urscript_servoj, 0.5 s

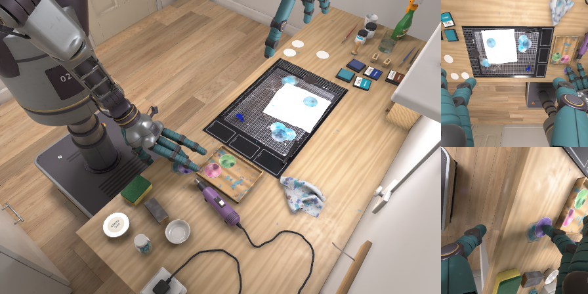R joints -10 75 0 121 22 -40 -34, 563 41 -11, 40 15 -90, 85 31 43, 151, tips 0 -91 232, 37 164 206, 0 88 235, -37 164 207. L joints 7 39 -19 73 -7 62 72, 753 499 399, 0 0 -100, 0 -100 0, 202, tips 0 119 232, 37 -164 207, 0 -117 234, -37 -164 207. Torso joints 221. Camera 1124 -327 976, -36 46 -81, 78 63 0
servoj([-0.1677, 1.3062, 0.0056, 2.1105, 0.3790, -0.7061, -0.5992]) # right
rq_move(64) # right
set_thumb([0.000, -0.091, 0.232]) # right
set_index([0.037, 0.164, 0.206]) # right
set_middle([0.000, 0.088, 0.235]) # right
set_ring([-0.037, 0.164, 0.207]) # right
servoj([0.1164, 0.6812, -0.3378, 1.2796, -0.1294, 1.0809, 1.2544]) # left
rq_move(0) # left
set_thumb([0.000, 0.119, 0.232]) # left
set_index([0.037, -0.164, 0.207]) # left
set_middle([0.000, -0.117, 0.234]) # left
set_ring([-0.037, -0.164, 0.207]) # left
set_torso([0.221])

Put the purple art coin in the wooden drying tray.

servoj([-0.1674, 1.3102, 0.0047, 2.1074, 0.3766, -0.7064, -0.5969]) # right
set_middle([0.000, 0.089, 0.235]) # right
servoj([0.1171, 0.6823, -0.3376, 1.2778, -0.1290, 1.0821, 1.2540]) # left
set_thumb([0.000, 0.120, 0.232]) # left
